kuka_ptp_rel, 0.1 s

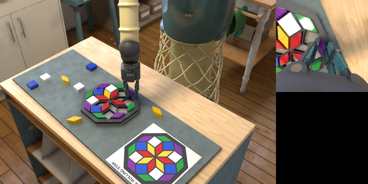R joints 139 0 9 116 -14 -24 1, 656 -146 55, -1 1 -100, -32 95 1, 27. Torso joints 654. Base. Camera 1649 229 987, -71 -25 -66, -32 95 -1

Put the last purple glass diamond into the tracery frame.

GRIP(41.5)
